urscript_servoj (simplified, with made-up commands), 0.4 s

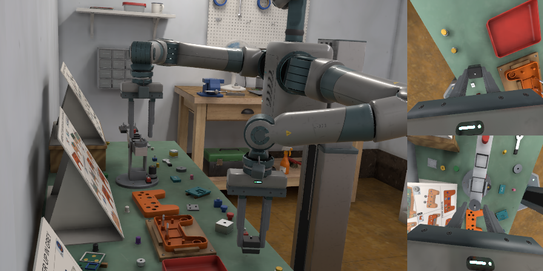R joints 94 0 -89 84 94 -91 162, 565 133 185, -1 0 -100, -98 -21 1, 49. L joints 98 111 -112 124 79 -79 -79, 277 606 51, 0 0 -100, 100 -5 0, 39. Torso joints 674. Base. Camera 478 1505 503, -8 -97 -22, -100 7 6
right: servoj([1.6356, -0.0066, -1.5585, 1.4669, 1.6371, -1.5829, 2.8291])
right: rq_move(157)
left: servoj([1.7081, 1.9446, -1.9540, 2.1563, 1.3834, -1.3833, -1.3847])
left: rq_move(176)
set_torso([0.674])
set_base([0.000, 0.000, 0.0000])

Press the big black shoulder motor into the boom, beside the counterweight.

right: servoj([1.6767, 0.2235, -1.5162, 1.7633, 1.6892, -1.6219, 2.8207])
left: servoj([1.7921, 1.9482, -1.6214, 2.2022, 1.5929, -1.7397, -1.5692])
left: rq_move(255)
set_base([0.000, 0.000, 0.0001])
